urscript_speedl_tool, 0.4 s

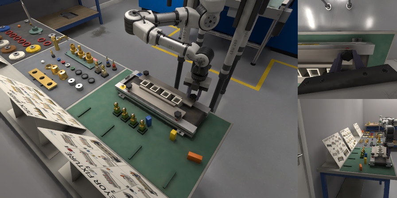R 217 614 596, 0 100 0, 90 0 -44, 32. Base. Camera 715, 0 73 69, 100 0 0

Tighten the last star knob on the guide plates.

speedl(in_tool([0.000, 0.000, 0.001, 0.00, 0.00, 2.01]), a=5)
rq_move(255)
set_base([0.000, 0.000, 0.000])
